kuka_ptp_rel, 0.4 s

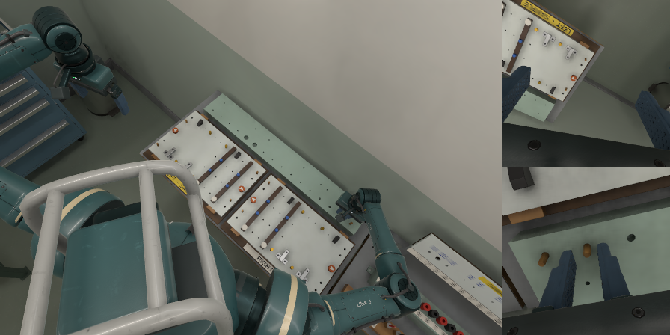R joints 59 58 -81 76 -103 68 -141, 478 -407 33, 1 -1 -100, 32 95 0, 24. L joints -1 121 22 111 126 -96 29, 339 362 445, 0 0 -100, 0 100 0, 110. Torso joints 506. Base. Camera 67 -99 1047, 40 8 -91, 39 -92 9

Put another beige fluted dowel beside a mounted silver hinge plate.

R: PTP_REL {A1 -1.23, A2 -1.33, A3 -0.33, A4 -2.06, A5 -0.29, A6 -1.68, A7 -0.52}
